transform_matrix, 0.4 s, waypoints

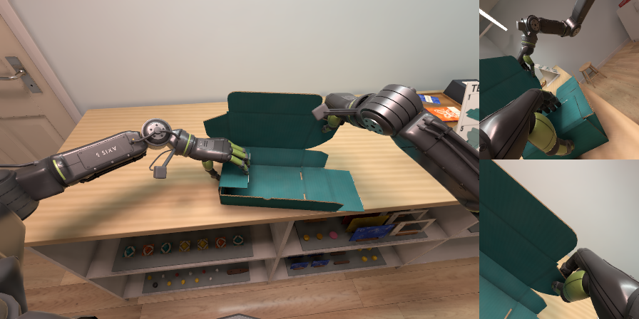R 595 -115 1039, 31 7 -95, 93 21 32, 0, tips 15 38 124, 20 50 126, 4 50 124, -13 48 122, -28 49 110. L 475 116 928, 14 -39 -91, -16 90 -41, 68, tips 15 -4 124, 22 -88 125, 4 -87 126, -12 -89 121, -28 -91 109. Base. Head 12 46. Camera 102 17 1383, 68 14 -72, 20 -98 0
right matrix: -0.217 0.926 0.309 0.595 0.976 0.206 0.067 -0.115 -0.002 0.316 -0.949 1.039; gripper: 0.000; thumb: 0.015 0.038 0.124; index: 0.020 0.050 0.126; middle: 0.004 0.050 0.124; ring: -0.013 0.048 0.122; little: -0.028 0.049 0.110
left matrix: -0.978 -0.156 0.139 0.475 -0.199 0.899 -0.390 0.116 -0.064 -0.409 -0.910 0.928; gripper: 0.068; thumb: 0.015 -0.004 0.124; index: 0.022 -0.088 0.125; middle: 0.004 -0.087 0.126; ring: -0.012 -0.089 0.121; little: -0.028 -0.091 0.109
base: 0.000 0.000 0.000
head: 0.201 0.801

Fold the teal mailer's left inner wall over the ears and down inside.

right matrix: -0.216 0.883 0.417 0.574 0.976 0.196 0.093 -0.118 0.000 0.427 -0.904 1.035; thumb: 0.019 0.068 0.109; index: 0.019 0.030 0.117; middle: 0.005 0.044 0.121; ring: -0.012 0.043 0.120
left matrix: -0.978 -0.156 0.138 0.475 -0.199 0.899 -0.390 0.116 -0.063 -0.409 -0.910 0.928; gripper: 0.067; thumb: 0.016 -0.005 0.124; middle: 0.004 -0.088 0.126
head: 0.200 0.800
